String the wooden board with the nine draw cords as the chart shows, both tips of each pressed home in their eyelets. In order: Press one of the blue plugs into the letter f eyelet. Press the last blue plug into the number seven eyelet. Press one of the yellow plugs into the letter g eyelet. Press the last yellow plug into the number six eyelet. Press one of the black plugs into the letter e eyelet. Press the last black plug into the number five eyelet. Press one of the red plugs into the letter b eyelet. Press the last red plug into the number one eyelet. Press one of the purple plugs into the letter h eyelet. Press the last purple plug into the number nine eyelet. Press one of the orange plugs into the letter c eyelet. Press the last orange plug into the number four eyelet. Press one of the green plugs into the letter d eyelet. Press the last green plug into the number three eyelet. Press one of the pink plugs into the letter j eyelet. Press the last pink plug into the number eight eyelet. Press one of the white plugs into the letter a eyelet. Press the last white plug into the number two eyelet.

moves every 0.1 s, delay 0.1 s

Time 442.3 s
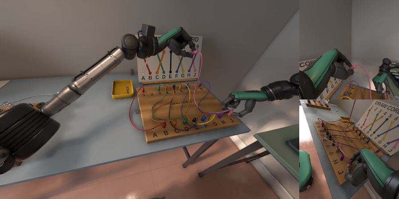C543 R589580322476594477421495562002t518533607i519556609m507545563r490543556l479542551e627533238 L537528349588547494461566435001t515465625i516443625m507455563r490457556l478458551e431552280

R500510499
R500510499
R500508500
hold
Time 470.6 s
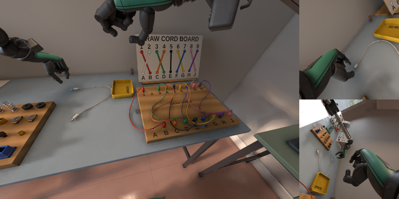C543 R482514321462579548408467481013t517527606i517568608m506543574r490540566l479539560e598513287 L400566354501600499491500400012t515473625i515434626m506456574r490459566l479461560e382531248

L491506515501480501500
L494510510500486501500
L497511505500492501500
L499509502
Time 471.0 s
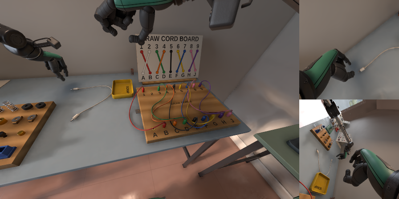C543 R482514321462579548408467480013t517527606i517568608m506543574r490540566l479539560e598513287 L396569361501600500521500402012t515473625i515434626m506456574r490459566l479461560e385530254

L500505500500499500500
hold
hold
hold
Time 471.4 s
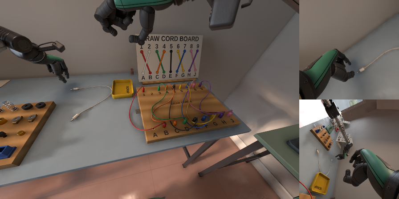C543 R482514321462579548408467480013t517527606i517568608m506543574r490540566l479539560e598513287 L396571361500600500524500403012t515473625i515434626m506456574r490459566l479461560e386531254

hold
L502507500
L505515500
L508523500500499500500
L509527499e500506499
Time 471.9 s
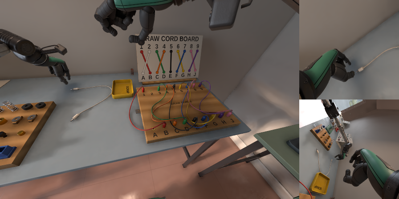C543 R482514321462579548408467480013t517527606i517568608m506543574r490540566l479539560e598513287 L396575361500600500524500403012t515473625i515434626m506456574r490459566l479461560e386533254

L507524499
L503518499
L501513500
L500507500
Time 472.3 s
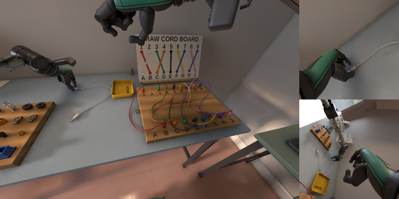C543 R482514321462579548408467480013t517527606i517568608m506543574r490540566l479539560e598513287 L399585361500600500525500403012t515473625i515434626m506456574r490459566l479461560e386535254

L500503500
hold
Lt501499500
Lt501496500i500503500
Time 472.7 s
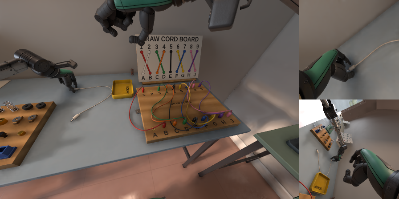C543 R482514321462579548408467480013t517527606i517568608m506543574r490540566l479539560e598513287 L399587362500600500525500403012t515472625i515434626m506456574r490459566l479461560e386536255

Lt500494500i500506500
Lt500493500i500506500
L500502500t500493500i500506500
Lt501493500i501506500
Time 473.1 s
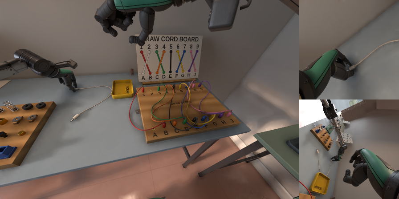C543 R482514321462579548408467480013t517527606i517568608m506543574r490540566l479539560e598513287 L399587362500600500525500403004t515468625i516440626m506456574r490459566l479461560e386536255

Lt501493499i501506500
Lt501494498i501505498
Lt501491496i501509496m500500498r500500499l500499498
Lt501487495i502513494m500500497r500500497l500500497
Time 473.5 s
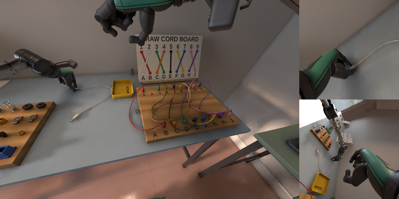C543 R482514321462579548408467480013t517527606i517568608m506543574r490540566l479539560e598513287 L399587362500600500525500403001t515466625i516442626m506456574r490459566l479461560e386536255

Lt501486496i502512496m500500497
Lm500500497r500500497l501500497
Lt502486496m500500497r500500497
Lm500500497l501499498
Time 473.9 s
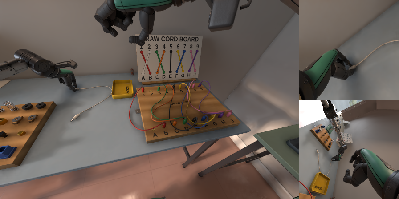C543 R482514321462579548408467480013t517527606i517568608m506543574r490540566l479539560e598513287 L399587362500600500525500403001t514466625i516443626m506456570r490460562l479461556e386536255

Lm500500497r500500497l500500498
hold
Lm500500497r500499497l500500498
L500498500
L500494499m500500497l500499498
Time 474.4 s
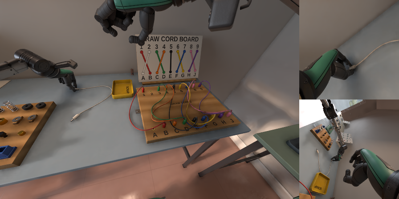C543 R482514321462579548408467480013t517527606i517568608m506543574r490540566l479539560e598513287 L399587361500600500525500403001t514466625i516443626m506456566r490459558l479460553e386536255

L502486498501501499500r499499499
L506479497502502497500
L515474493504506494500m500499499r500499499l500499499
L523471490506509491500
